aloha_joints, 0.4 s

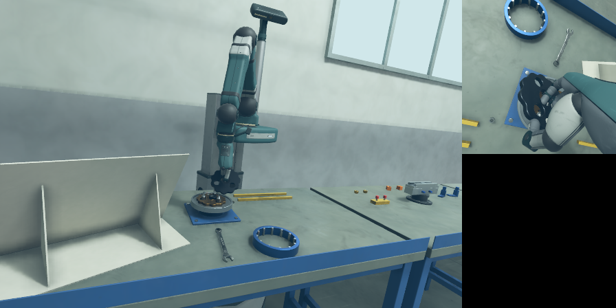R joints 52 34 120 26 -10, 298 -285 152, -45 41 -80, 59 -53 -60, 18, tips 17 25 106, 18 71 108, 6 45 62. Torso joints 828. Base. Camera 1010 -874 404, -75 63 -18, 63 77 10
[0.901, 0.597, 2.101, 0.448, -0.168, 0.19, 0.017, 0.025, 0.106, 0.018, 0.071, 0.108, 0.006, 0.045, 0.062, 0.828, 0.000, 0.000, 0.000]

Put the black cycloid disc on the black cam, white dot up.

[0.997, 0.650, 2.051, 0.441, -0.196, 0.03, 0.018, 0.040, 0.100, 0.020, 0.056, 0.102, 0.006, 0.044, 0.063, 0.828, 0.000, 0.000, 0.000]
